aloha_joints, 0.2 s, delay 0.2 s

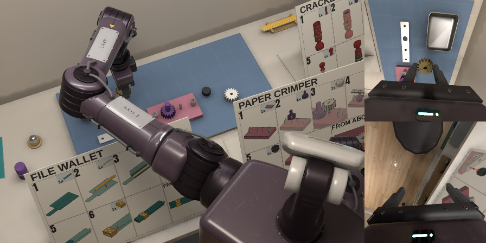R joints 7 -5 -42 106 3 -115 40, 373 42 912, 0 0 -100, 0 100 0, 110. L joints 48 96 -70 73 -69 11 39, 299 668 917, 0 0 -100, 51 86 0, 42. Torso joints 782. Base. Camera -363 -91 2345, 40 33 -85, 61 -79 -2
[0.830, 1.682, -1.230, 1.282, -1.207, 0.184, 0.681, 0.38, 0.126, -0.087, -0.734, 1.851, 0.049, -2.001, 0.693, 1.00, 0.782, 0.000, 0.000, 0.000]

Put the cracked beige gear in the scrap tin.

[0.754, 1.618, -1.259, 0.956, -1.163, 0.310, 0.443, 0.32, 0.129, -0.090, -0.732, 1.853, 0.049, -2.008, 0.692, 1.00, 0.780, 0.000, 0.000, 0.000]
